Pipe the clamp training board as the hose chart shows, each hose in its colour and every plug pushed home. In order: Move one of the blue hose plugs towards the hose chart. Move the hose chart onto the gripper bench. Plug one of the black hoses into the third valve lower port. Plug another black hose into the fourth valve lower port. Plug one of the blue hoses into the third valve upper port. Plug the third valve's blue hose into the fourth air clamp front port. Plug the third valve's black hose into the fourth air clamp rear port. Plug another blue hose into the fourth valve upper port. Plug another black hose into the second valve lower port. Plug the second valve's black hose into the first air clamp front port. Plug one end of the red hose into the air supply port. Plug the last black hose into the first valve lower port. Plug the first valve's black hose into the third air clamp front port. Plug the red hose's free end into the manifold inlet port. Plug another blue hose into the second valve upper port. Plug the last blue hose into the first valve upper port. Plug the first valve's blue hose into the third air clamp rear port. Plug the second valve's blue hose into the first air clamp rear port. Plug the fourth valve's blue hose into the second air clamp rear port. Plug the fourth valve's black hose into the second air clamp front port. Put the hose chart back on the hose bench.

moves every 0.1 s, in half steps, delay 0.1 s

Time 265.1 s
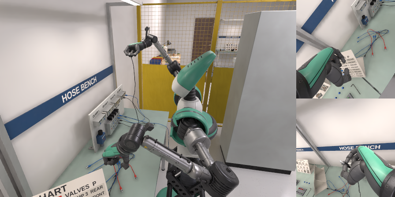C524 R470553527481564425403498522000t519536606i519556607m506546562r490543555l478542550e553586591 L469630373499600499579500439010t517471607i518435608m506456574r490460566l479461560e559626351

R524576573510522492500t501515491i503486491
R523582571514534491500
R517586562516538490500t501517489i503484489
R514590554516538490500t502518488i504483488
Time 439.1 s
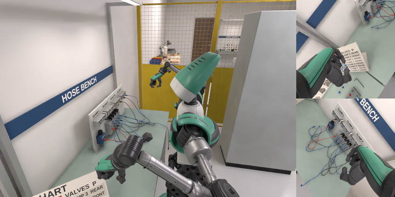C524 R517630593499600500403499476010t517529607i518565608m507544574r490541566l478540559e607623579 L468630358499600499580500439010t518471606i518435607m506457574r490460565l479461559e554630335

E396504
E433503
hold
hold
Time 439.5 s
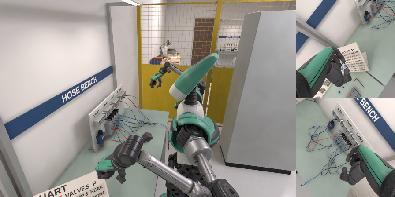C524 R517630593499600500403499476010t517529607i518565608m507544574r490541566l478540559e607623579 L468630358499600499580500439010t518471606i518435607m506457574r490460565l479461559e554630335

hold
hold
hold
hold
R489498483
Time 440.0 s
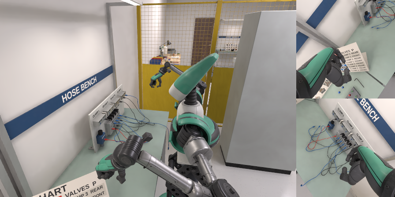C524 R516630593499600500403499476010t517529607i518565608m507544574r490541566l478540559e607623579 L468630358499600499580500439010t518471606i518435607m506457574r490460565l479461559e554630335

R479498466499502498500
R465500452491508491500
R458506447481518480500
R446514435476528469500
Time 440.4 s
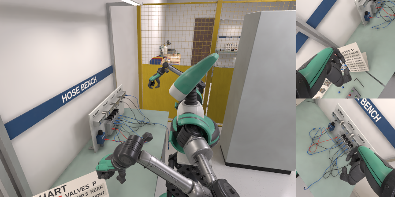C524 R511630584506600493402504482010t517529607i518565608m507544574r490541566l478540559e602621581 L468630358499600499580500439010t518471606i518435607m506457574r490460565l479461559e554630335

R437522426475534463500
R431532414479540461500
R429542406483542461500
R427552397490544461500
